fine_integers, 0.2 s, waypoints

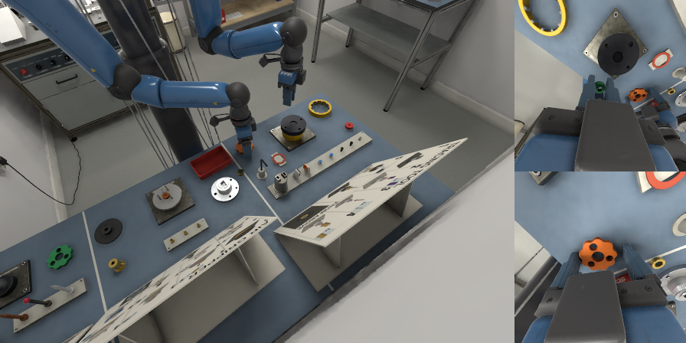R 337 136 15, 0 0 -100, 94 -34 0, 82. L 342 330 132, 0 0 -100, 50 -87 0, 21. Base. Camera 862 -121 680, -50 28 -82, 56 83 -5
33721,13618,1459,25675,18102,27,8175,34153,33009,13159,-30346,-8076,36,2097,0,0,0

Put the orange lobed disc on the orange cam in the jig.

33711,13609,1446,25680,18109,53,8175,34132,32996,13174,-30346,-8076,34,0,9,2,0
